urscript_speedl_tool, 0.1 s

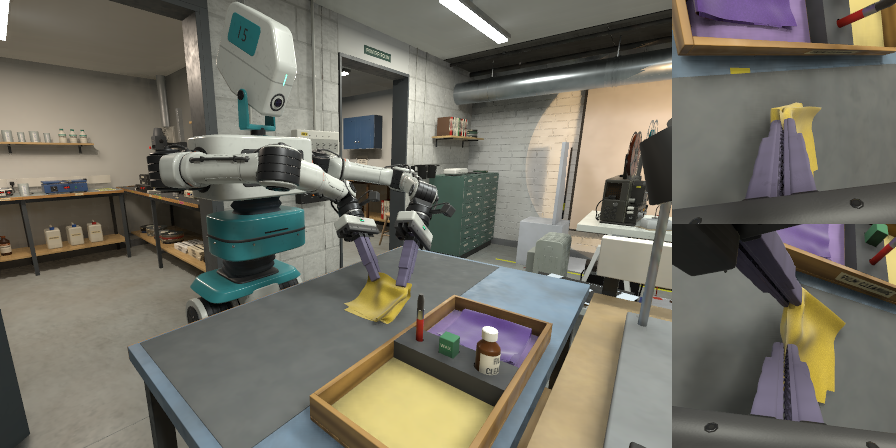R 99 299 784, 31 76 -57, -68 -24 -69, 3. L 157 298 731, -31 76 -57, -54 -63 -56, 2. Base. Camera 364, 0 20 98, 100 1 0

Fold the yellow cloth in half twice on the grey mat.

speedl(in_tool([-0.005, -0.013, 0.005, 0.00, 0.00, 0.00]), a=5) # right
rq_move(247) # right
speedl(in_tool([0.000, 0.000, 0.000, 0.00, 0.00, 0.00]), a=5) # left
rq_move(248) # left
set_base([0.000, 0.000, 0.00])
